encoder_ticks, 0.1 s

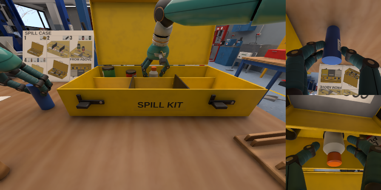R joints 83 25 -60 56 62 -75 -53, 658 -54 919, 36 6 -93, -17 99 0, 58, tips 0 -38 145, 12 37 146, -12 37 146. L joints 82 88 -89 118 -112 54 152, 476 347 925, 42 2 -91, -6 100 0, 31, tips 0 23 145, 12 -24 146, -12 -25 146. Torso joints 484. Base. Head 0 30. Camera 199 0 1065, 87 0 -50, 0 -100 0
2994,2332,1363,2690,2750,1200,1446,58,0,-38,145,12,37,146,-12,37,146,2986,3051,1040,3392,771,2666,3776,31,0,23,145,12,-24,146,-12,-25,146,484,0,0,2048,2048,2389

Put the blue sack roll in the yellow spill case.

3012,2346,1375,2711,2760,1170,1450,49,0,-34,145,12,34,146,-12,34,146,2986,3051,1041,3393,771,2667,3776,16,0,13,142,12,-16,144,-12,-16,144,484,0,0,2048,2048,2389
